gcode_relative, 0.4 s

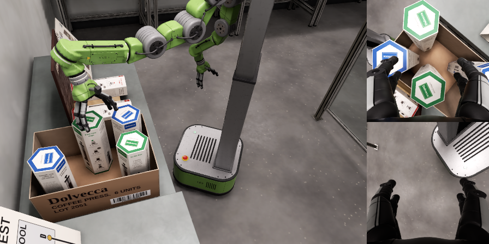R 124 -294 630, -39 -10 -92, 52 79 -31, 126, tips 18 -74 147, 18 74 147, -18 74 147, -18 -74 147. L 363 655 1074, -36 12 -93, 32 95 0, 121, tips 18 68 147, 18 -69 146, -18 -68 147, -18 68 147. Base. Camera -117 1283 1821, 17 -68 -72, -96 -29 5

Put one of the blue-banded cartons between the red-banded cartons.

T1 G91 G1 X0.3 Y0.2 Z0.0
T2 G91 G1 X0.2 Y-0.3 Z-0.5 A0.0 B0.0 C0.0 S121.0
M100 (base) -41.7 -85.2 0.0
